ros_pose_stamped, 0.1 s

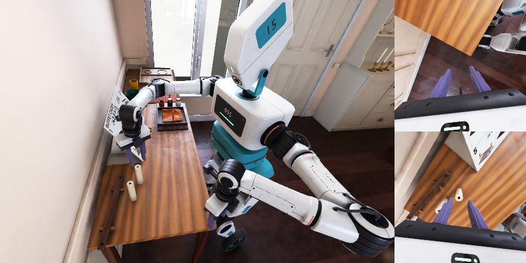R 519 -106 168, -1 -1 -100, -97 -22 1, 46. L 340 281 177, 0 0 -100, -94 -33 0, 55. Base. Camera 601 499 837, -41 -65 -64, -88 47 9
right_pose: {position: {x: 0.5192, y: -0.1056, z: 0.1677}, orientation: {x: 0.782, y: -0.623, z: -0.002, w: 0.007}}
right_gripper: {position: 0.0457}
left_pose: {position: {x: 0.3403, y: 0.2807, z: 0.1774}, orientation: {x: -0.816, y: 0.578, z: 0.001, w: 0.001}}
left_gripper: {position: 0.0551}
base: {forward: 0.0000, left: 0.0000, turn_left: 0.000}

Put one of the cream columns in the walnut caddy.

right_pose: {position: {x: 0.5212, y: -0.1051, z: 0.1537}, orientation: {x: 0.782, y: -0.623, z: 0.000, w: 0.001}}
left_pose: {position: {x: 0.3401, y: 0.2806, z: 0.1775}, orientation: {x: -0.816, y: 0.578, z: 0.000, w: 0.000}}
